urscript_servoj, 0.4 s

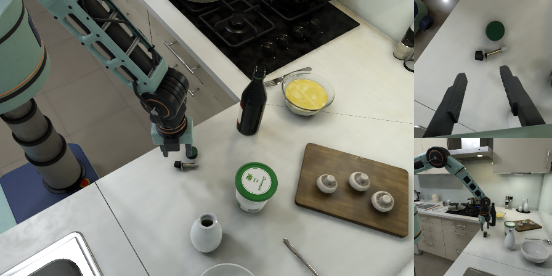R joints 75 66 14 78 -18 36 -111, 297 -593 75, 5 -2 -100, 82 -57 5, 45. Torso joints 380. Camera 95 -973 794, 34 44 -83, 82 -58 3
servoj([1.3156, 1.1540, 0.2472, 1.3586, -0.3090, 0.6277, -1.9306])
rq_move(111)
set_torso([0.380])

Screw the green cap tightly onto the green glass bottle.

servoj([1.1855, 1.2237, 0.2116, 1.2678, -0.3207, 0.6858, -1.8490])
